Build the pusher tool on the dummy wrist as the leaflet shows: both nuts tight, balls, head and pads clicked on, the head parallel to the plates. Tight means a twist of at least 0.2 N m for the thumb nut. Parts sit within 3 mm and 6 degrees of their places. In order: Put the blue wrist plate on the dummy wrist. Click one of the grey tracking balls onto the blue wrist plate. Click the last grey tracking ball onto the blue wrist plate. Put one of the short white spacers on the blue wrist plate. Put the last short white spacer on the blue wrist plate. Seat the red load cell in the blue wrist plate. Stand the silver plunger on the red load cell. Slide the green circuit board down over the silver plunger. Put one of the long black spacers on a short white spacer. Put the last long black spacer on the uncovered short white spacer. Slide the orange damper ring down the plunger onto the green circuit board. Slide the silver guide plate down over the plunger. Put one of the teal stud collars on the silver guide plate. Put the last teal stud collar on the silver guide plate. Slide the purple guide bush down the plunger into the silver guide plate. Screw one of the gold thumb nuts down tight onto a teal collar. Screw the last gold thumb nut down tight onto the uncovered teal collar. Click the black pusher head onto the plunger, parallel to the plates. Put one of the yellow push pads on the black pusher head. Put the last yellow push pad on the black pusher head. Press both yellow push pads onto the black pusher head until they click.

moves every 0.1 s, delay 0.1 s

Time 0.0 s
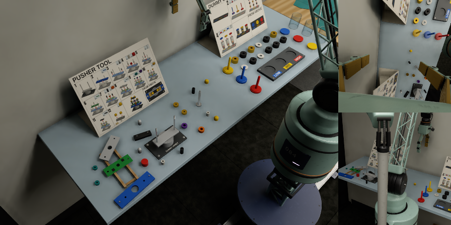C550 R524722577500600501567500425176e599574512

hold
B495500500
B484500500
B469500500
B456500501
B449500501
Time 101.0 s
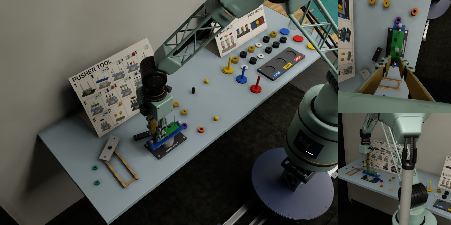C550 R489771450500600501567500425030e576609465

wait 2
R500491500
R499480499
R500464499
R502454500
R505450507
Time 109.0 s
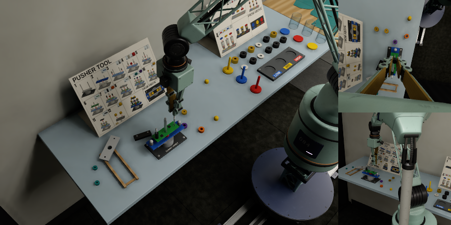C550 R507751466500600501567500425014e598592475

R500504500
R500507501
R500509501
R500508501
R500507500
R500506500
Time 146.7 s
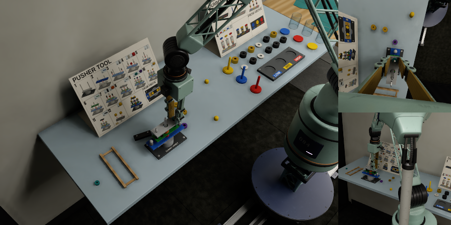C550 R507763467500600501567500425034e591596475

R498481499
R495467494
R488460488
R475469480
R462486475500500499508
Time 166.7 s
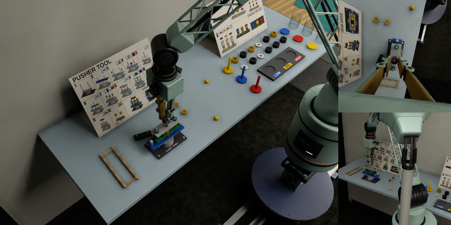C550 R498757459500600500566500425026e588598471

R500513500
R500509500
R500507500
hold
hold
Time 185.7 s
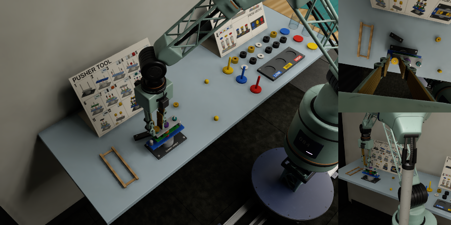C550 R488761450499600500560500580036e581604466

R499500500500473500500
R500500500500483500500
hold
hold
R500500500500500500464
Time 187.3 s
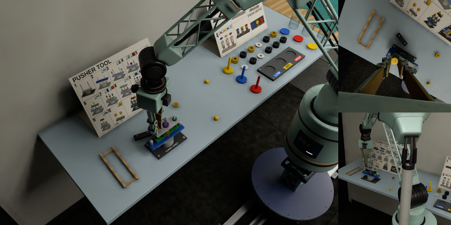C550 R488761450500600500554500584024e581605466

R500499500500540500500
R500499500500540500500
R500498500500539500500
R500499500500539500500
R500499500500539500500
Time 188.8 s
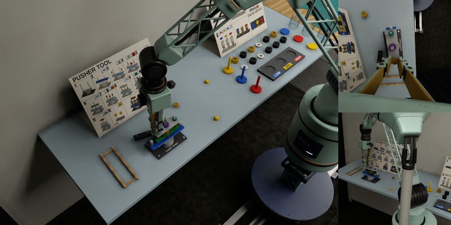C550 R489761450500600500531500405024e581604466

R499499500500539500500
R499499500500540500500
R499499500500540500500
R499499500500539500500
R499499501500540500500
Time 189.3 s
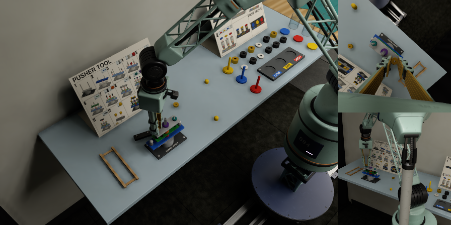C550 R489761450501600500458500409024e581604466

R499499501500540500500
R499499500500539500500
R499498500500539500500
R500498500500539500500
R500498500500540500500
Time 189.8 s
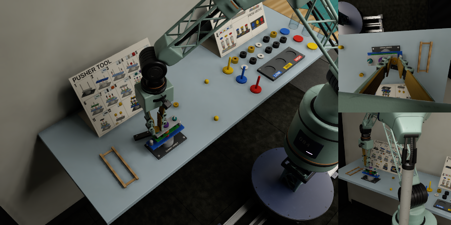C550 R488761450500600500410500456024e581604466

R500498500500540500500
R500498500500539500500
R500498500500539500500
R500498500500540500500
R501498499500540500500
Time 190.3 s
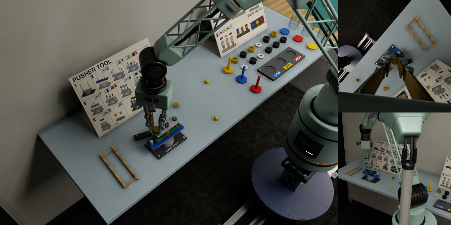C550 R488761450500600499407500536024e581604466

R501498499500539500500
R501498500500539500500
R501498500500538500500
R501498500500529500500
R501499499500519500500
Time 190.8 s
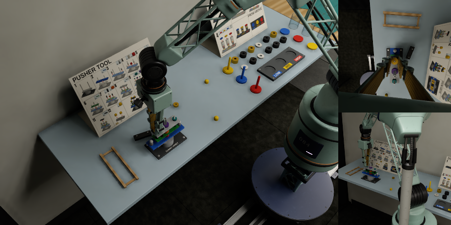C550 R488761450500600500454500589024e581604466

R501499499500510500500
hold
hold
R501499500500499500515
R501499500500499500512
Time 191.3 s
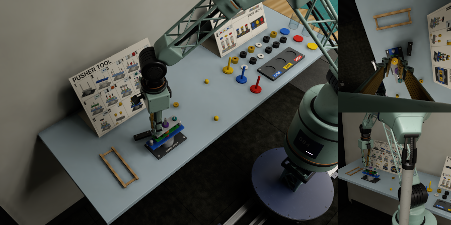C550 R488761450500600500466500594024e581605466

hold
hold
R500500500500498500500
R500500500500491500500
R500500500500482500500
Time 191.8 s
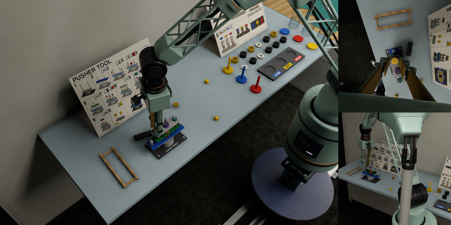C550 R488760450499600500460500592037e581604466

R500500500500471500500
R499500500500464500500
R500500500500461500500
R500500500500460500500
R500500500500460500500
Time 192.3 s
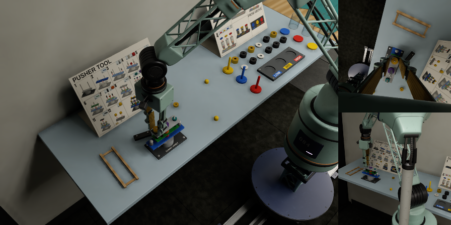C550 R488760450500600499413500549037e581604466

R500500500500460500500
R500500500500461500500
R500500500500461500500
R500500500500461500500
R500500500500460500500
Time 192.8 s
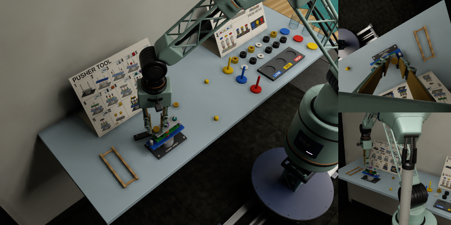C550 R488760450500600499403500476037e581604466

R500500500500460500500
R499500500500461500500
R499500500500461500500
R500500500500461500500
R500499500500461500500
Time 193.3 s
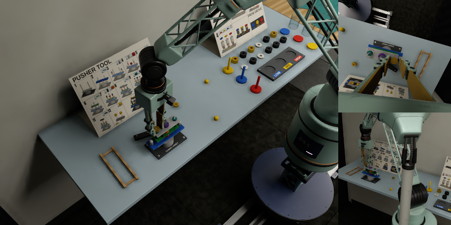C550 R488760450501600499446500416037e581604466

R500499500501460500500
R500500500501460500500
R500501500500461500500
R500501500500461500500
R500500500500460500500
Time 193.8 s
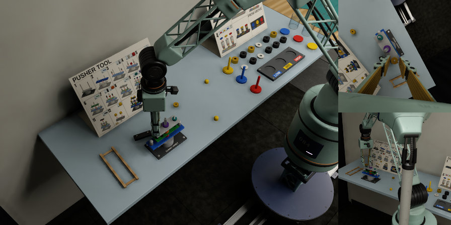C550 R488760450500600500518500402037e581604466

R500500499500461500500
R500500500500461500500
R500500500500460500500
R500500501500461500500
R500500501500461500500
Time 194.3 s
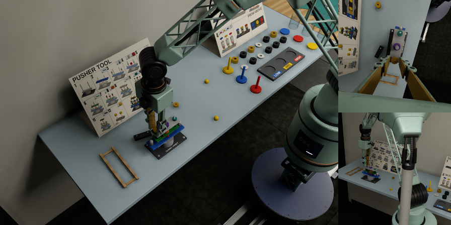C550 R488760450500600501580500441037e581604466

R500500500500460500500
R500500500500460500500
R500500500500461500500
R501500500500461500500
R501500500500461500500
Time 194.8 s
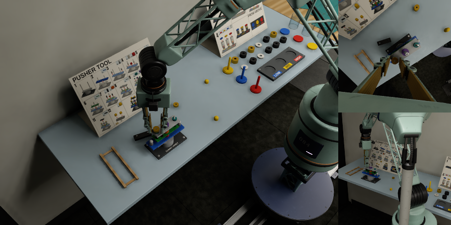C550 R488760450500600500599500512037e581604466

R500500500500461500500
R499500500500460500500
R500500500500460500500
R500500500500461500500
R500500500500461500500
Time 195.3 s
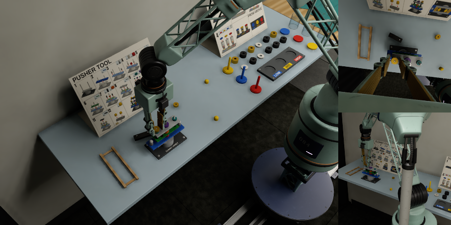C550 R488761450500600500570500572037e581604466

R500500500500465500500
R500500500500474500500
R500500500500484500500
R500500500500493500500
hold
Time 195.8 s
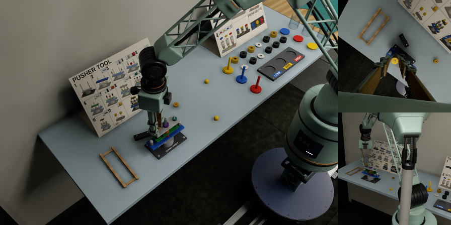C550 R488761450500600500527500596037e581605466

hold
R500500500500500500463
hold
hold
hold
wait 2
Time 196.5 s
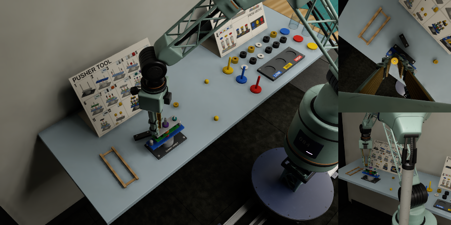C550 R488761450500600500527500596025e581604466

R500500500500504500500
R500499500500512500500
R500499500500522500500
R500500500500531500500
R500500500500537500500
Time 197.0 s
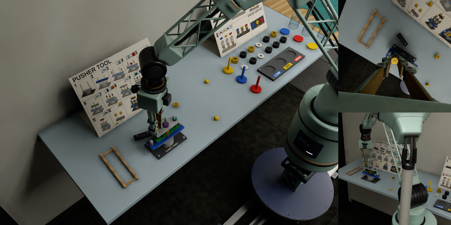C550 R488761450500600500549500587024e581604466

R500499500500539500500
R500499500500539500500
R500499500500540500500
R500500500500540500500
R500500500500539500500
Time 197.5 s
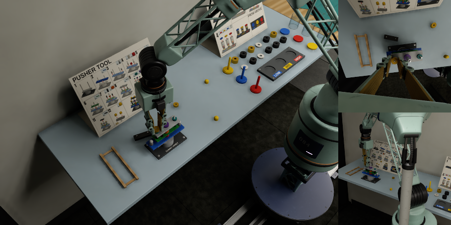C550 R488761450500600500595500530024e581605466

R500500500500539500500
R500500500500540500500
R500499500500540500500
R500499500500539500500
R499499500500539500500
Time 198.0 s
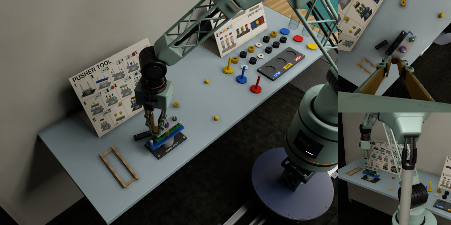C550 R488761450500600500590500457025e581604466

R499499500500540500500
R500499500500540500500
R500499501500539500500
R500500501500539500500
R500499501500540500500
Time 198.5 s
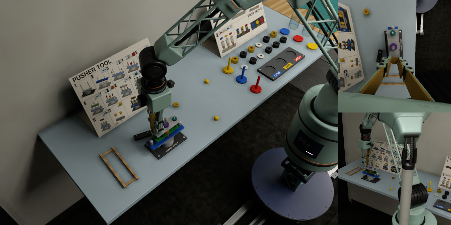C550 R489761450500600500544500410025e581604466

R500499500500540500500
R500499500500539500500
R500499500500539500500
R500499500500540500500
R500499500500540500500
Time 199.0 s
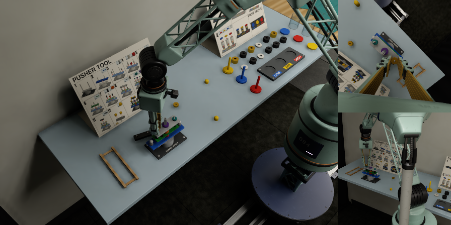C550 R488761450501600500470500405025e581604466

R500499500500539500500
R500498500500539500500
R500498500500540500500
R500498500500540500500
R500498500500539500500
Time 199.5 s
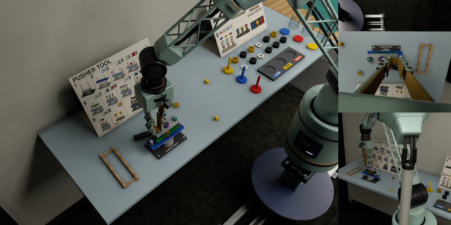C550 R488761450500600500409500458025e581604466

R500498500500539500500
R500498500500540500500
R500499500500540500500
R500499500500539500500
R500499500500539500500
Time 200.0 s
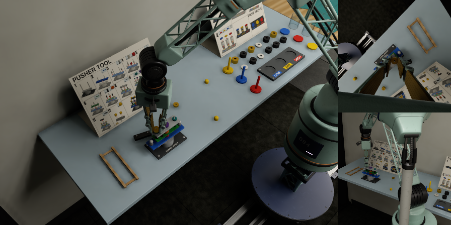C550 R488761450500600499405500531024e581604466

R500499500500539500500
R500499500500540500500
R500499500500540500500
R500499500500533500500
R500499500500523500500
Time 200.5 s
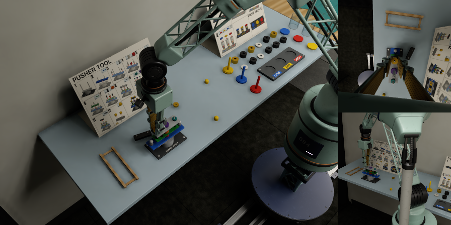C550 R488761450500600500451500587024e581604466

R499499500500513500500
hold
hold
R500499500500500500515
R500499500500500500511
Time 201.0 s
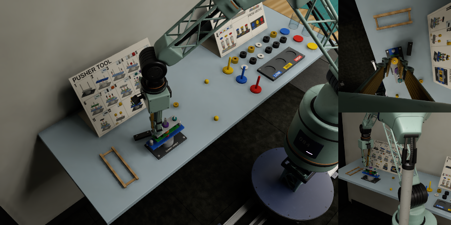C550 R488761450500600500466500594024e581604466

hold
hold
R500499500500499500500
R500500500500493500500
R500501500500486500500
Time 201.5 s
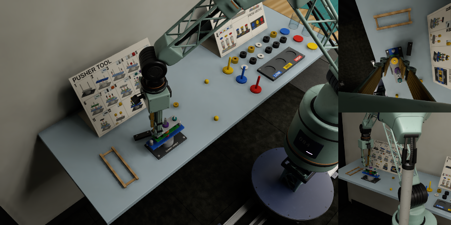C550 R488760450499600500462500593036e581604466

R500501500500476500500
R500500500500466500500
R500499500500461500500
R500499500500460500500
R499500500500460500500
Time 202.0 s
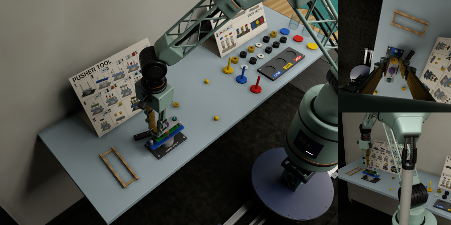C550 R488760450500600500416500554036e581604466

R500500500500461500500
R500500500500461500500
R500499500500460500500
R500500500500461500500
R501500500500461500500
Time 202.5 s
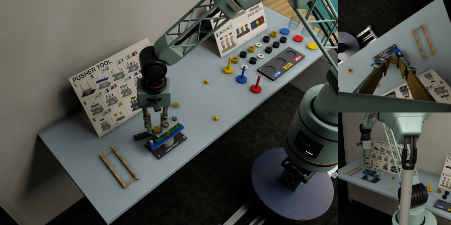C550 R488760450500600499402500481036e581604466

R501500500500461500500
R500500500500460500500
R500501500500460500500
R500501500500461500500
R500500500501461500500
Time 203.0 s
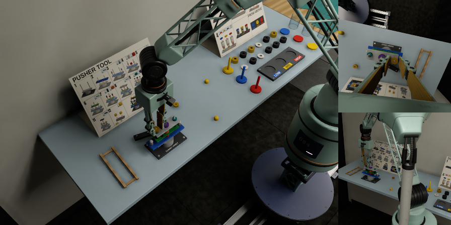C550 R489760450500600499441500419036e581604466

R500499500501461500500
R500499499500461500500
R500500500500460500500
R500500500500460500500
R500500500500460500500
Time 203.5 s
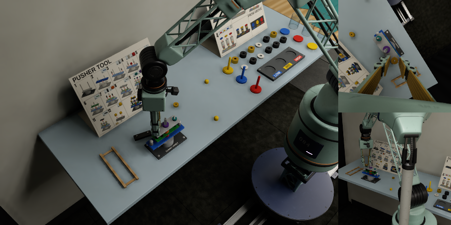C550 R489760450500600500513500401036e581604466

R500500500500461500500
R500500500500461500500
R500500500500461500500
R500500500500461500500
R500500500500460500500
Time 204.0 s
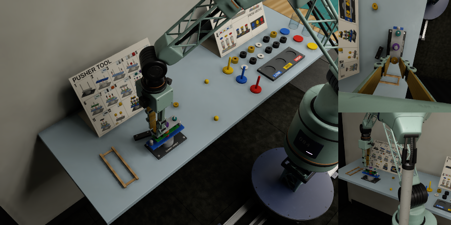C550 R489760450500600500572500430036e581604466

R500500500501461500500
R500500500501461500500
R500500500500461500500
R500500501500460500500
R500500500500460500500
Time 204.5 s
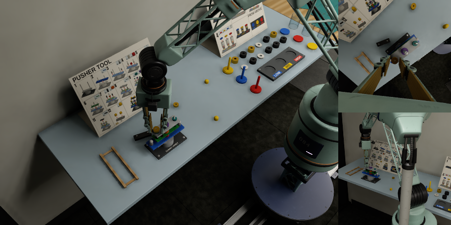C550 R489760450500600501600500506036e581604466

R500500500500461500500
R499500501500461500500
R500500501500461500500
R500500500500460500500
R500500500500461500500
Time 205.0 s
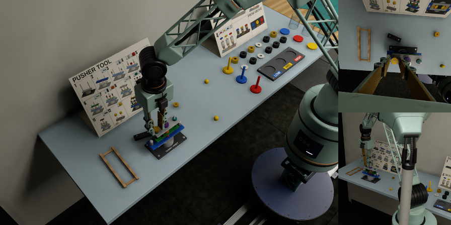C550 R488760450499600500569500573036e581604466

R500500500500462500500
R500500499500470500500
R500500499500480500500
R500500500500490500500
hold
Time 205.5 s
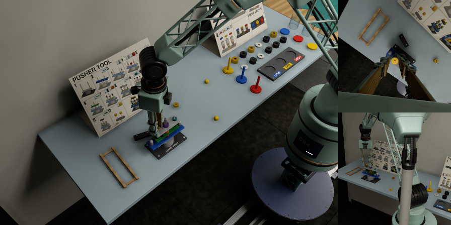C550 R488760450499600500528500596036e581604466

hold
R500500500500500500464
hold
hold
hold
hold
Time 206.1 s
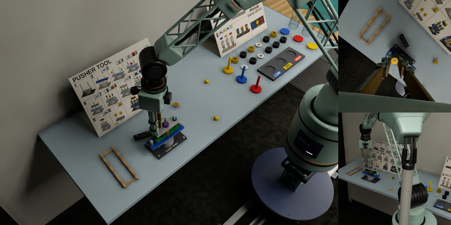C550 R488760450499600500527500596025e581604466

hold
R500500500500502500500
R500500500500509500500
R500500500500517500500
R500500500500527500500
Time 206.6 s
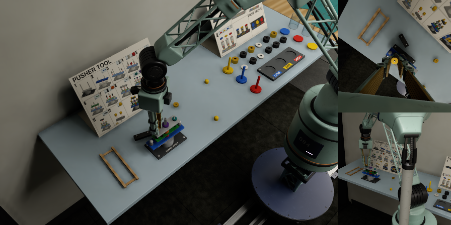C550 R488760450499600500536500593025e581604466

R500500500500536500500
R500499500500539500500
R500499500500539500500
R500499500500539500500
R500499500500539500500
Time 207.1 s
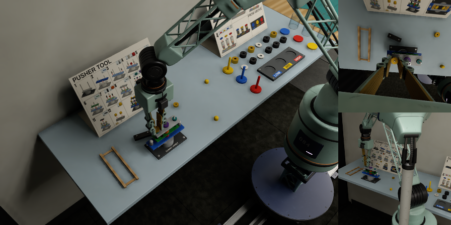C550 R488760450500600501587500550025e581604466

R500499500500540500500
R500500500500540500500
R499500500500539500500
R499500500500539500500
R499500500500540500500
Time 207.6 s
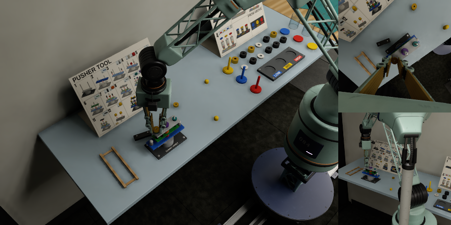C550 R488760450500600501597500477025e581605466

R499500500500540500500
R499500500500540500500
R499500500500539500500
R499500500500539500500
R499499500500539500500
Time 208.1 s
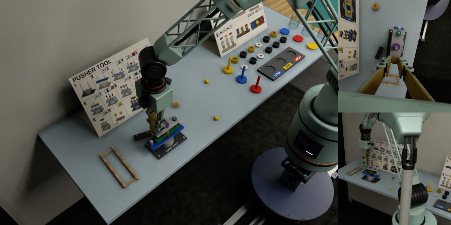C550 R489760450501600501555500417025e581605466

R499499500500540500500
R499499499500540500500
R499499499500539500500
R499499499500539501500
R499499500500540501500
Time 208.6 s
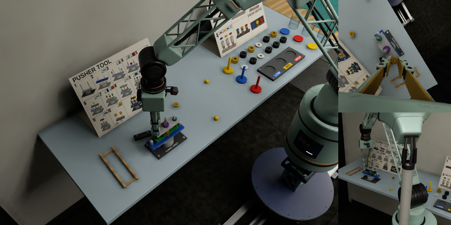C550 R489760450501600500484500401025e581605466

R499499500500540500500
R499500500500539500500
R499500499500539500500
R499500499500540500500
R499500499500540500500
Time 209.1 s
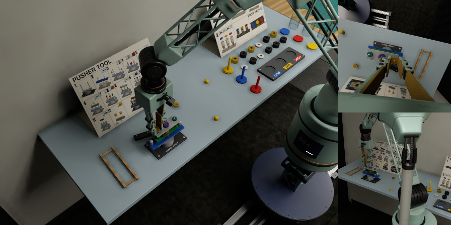C550 R488761450501600500420500439025e581605466

R499500500500539500500
R500499500500539500500
R500499500500540500500
R500499499500540500500
R500499499500539500500
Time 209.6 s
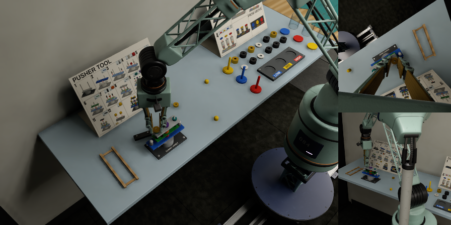C550 R488761450500600499401500510025e581604466

R499499499500539500500
R499499499500540500500
R499499500500540500500
R500499500500539500500
R500499500500536500500
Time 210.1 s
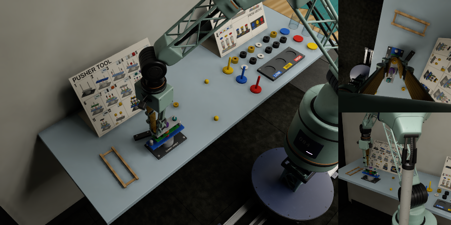C550 R488761450500600499434500575025e581605466

R500499500500528500500
R500499500500517500500
R500499500500508500500
hold
hold
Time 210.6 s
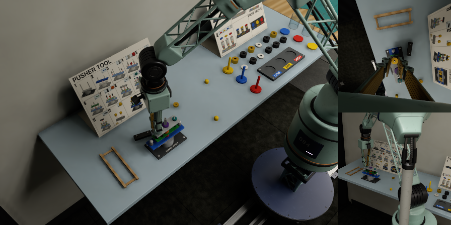C550 R488761450500600500466500594025e581605466

hold
hold
hold
R500498500
hold
hold
R500498500500500500514
R500498500500500500511
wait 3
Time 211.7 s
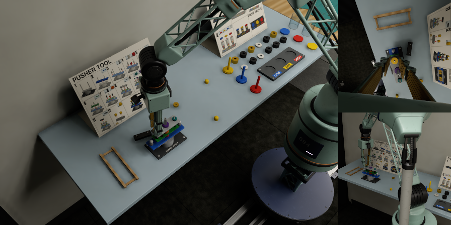C550 R488760450499600500466500594036e581604466

hold
R500500500500496500500
R500500500500489500500
R500500500500480500500
R500500500500470500500
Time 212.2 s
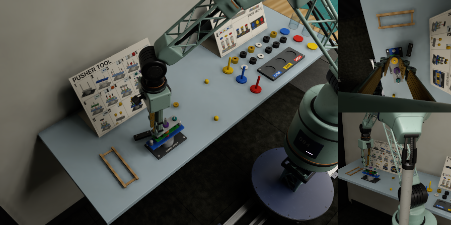C550 R488760450500600500455500590036e581604466

R500500500500463500500
R500500500500460500500
R500500499500460500500
R500500499500461500500
R500500500500461500500
